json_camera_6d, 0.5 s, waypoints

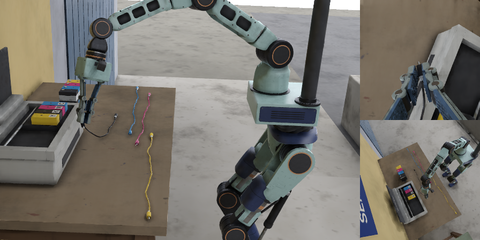R -302 -10 1521, -19 98 4, -73 -11 -68, 11. Base. Camera 737, 4 -93 -37
{"arm": {"position": [-0.302, -0.010, 1.521], "rotation": [0.658, 0.162, -0.735, -0.728, -0.115, -0.676], "gripper": 0.011}, "base": [0.000, 0.000, 0.000]}

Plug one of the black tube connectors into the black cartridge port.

{"arm": {"position": [-0.345, -0.055, 1.580], "rotation": [0.815, 0.492, -0.304, -0.382, 0.062, -0.922], "gripper": 0.000}, "base": [0.000, 0.000, 0.000]}
